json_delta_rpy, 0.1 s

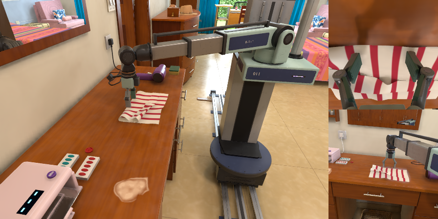R 377 -683 24, 0 0 -100, -100 -2 0, 77. Base. Camera 1211 -388 505, -85 -13 -52, -16 99 1

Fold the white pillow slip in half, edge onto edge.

{"arm": {"position": {"x": 0.2, "y": 0.0, "z": -2.2}}}
